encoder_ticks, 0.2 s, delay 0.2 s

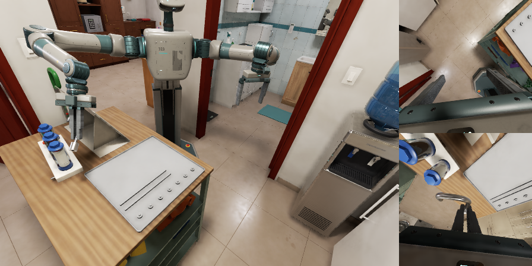R joints 115 66 -120 108 69 -65 -118, 668 -471 243, 49 -15 -86, 25 97 -3, 9. L joints 93 55 -77 103 -85 104 -131, 587 345 298, 0 0 -100, 0 -100 0, 128. Torso joints 755. Base. Camera 1352 -198 727, -76 27 -60, 28 96 8
3358,2796,682,3281,2838,1310,702,9,3108,2668,1167,3215,1083,3235,557,128,755,0,0,2048

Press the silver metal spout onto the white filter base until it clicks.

3375,2820,702,3116,3004,1221,577,0,3108,2668,1167,3216,1083,3235,557,128,755,0,0,2048
